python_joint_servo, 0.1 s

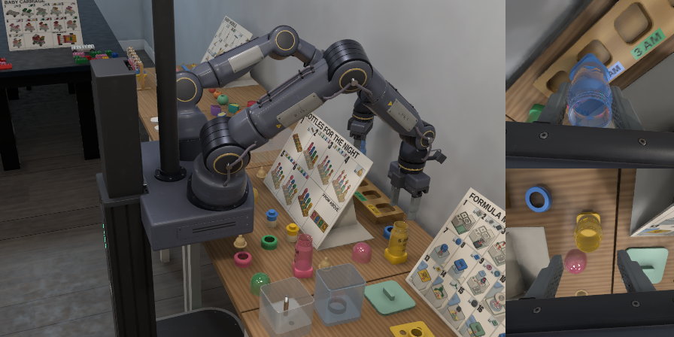R joints 9 45 -1 83 -25 50 2, 539 -293 172, -1 0 -100, 6 -100 0, 65. L joints -6 71 6 52 -28 64 -25, 639 102 139, 0 0 -100, -74 -68 0, 48. Torso joints 595. Base. Camera -307 -1322 954, 32 82 -47, 93 -35 3
right.servo_j([0.159, 0.792, -0.020, 1.456, -0.431, 0.881, 0.038])
right.gripper.move(0.065)
left.servo_j([-0.105, 1.232, 0.098, 0.906, -0.493, 1.108, -0.441])
left.gripper.move(0.048)
torso.move(0.595)
base.move(0.000, 0.000, 0.000)

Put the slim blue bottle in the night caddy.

right.servo_j([0.154, 0.848, -0.029, 1.434, -0.442, 0.844, 0.051])
left.servo_j([-0.114, 1.285, 0.103, 0.859, -0.501, 1.107, -0.473])
left.gripper.move(0.040)
